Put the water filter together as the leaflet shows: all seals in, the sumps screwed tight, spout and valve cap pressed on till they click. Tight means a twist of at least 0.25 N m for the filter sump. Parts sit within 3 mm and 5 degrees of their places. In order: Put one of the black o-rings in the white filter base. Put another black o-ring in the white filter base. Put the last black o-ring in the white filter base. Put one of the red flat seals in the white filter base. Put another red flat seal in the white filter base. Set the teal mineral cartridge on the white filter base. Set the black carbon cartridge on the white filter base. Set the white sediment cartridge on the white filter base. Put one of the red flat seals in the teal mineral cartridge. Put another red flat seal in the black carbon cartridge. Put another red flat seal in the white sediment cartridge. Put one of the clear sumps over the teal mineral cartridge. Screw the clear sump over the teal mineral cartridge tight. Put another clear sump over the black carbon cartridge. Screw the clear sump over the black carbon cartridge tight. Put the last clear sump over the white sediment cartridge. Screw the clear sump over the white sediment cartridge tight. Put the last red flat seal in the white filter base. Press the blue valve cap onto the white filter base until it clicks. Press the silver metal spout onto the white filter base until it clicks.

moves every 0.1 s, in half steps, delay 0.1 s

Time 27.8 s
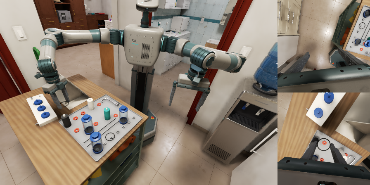C536 R388648402508600498525500597060e359565482 L568611372500600500402500522128e637562420

R378506533498500495500
R379516531498500495500
R379528529499502493500
R382536528496502494500e491520520
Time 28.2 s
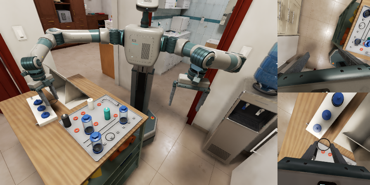C536 R364651408513599498525499597060e354568494 L568611372500600500402500522128e637562420

R386546530496500494500e495520511
R389552531496500494500
R402554528498500495500
R417554524498500495500
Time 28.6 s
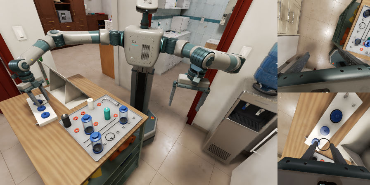C536 R345659412518598496525500597060e353572496 L568611372500600500402500522128e637563419

R445552515
R468546508
R490532502
hold
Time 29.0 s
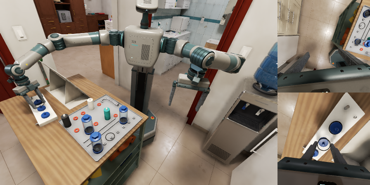C536 R337668414519598495525500597060e354577494 L568611372500600500402500522128e637563419

R502504501
hold
hold
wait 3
R504496502
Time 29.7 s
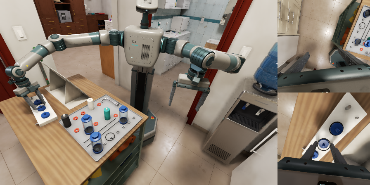C536 R337669414519598495525500597060e354578493 L568611372500600500402500522128e637563419

hold
R504496502
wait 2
R504504502
R504510500
R506512501
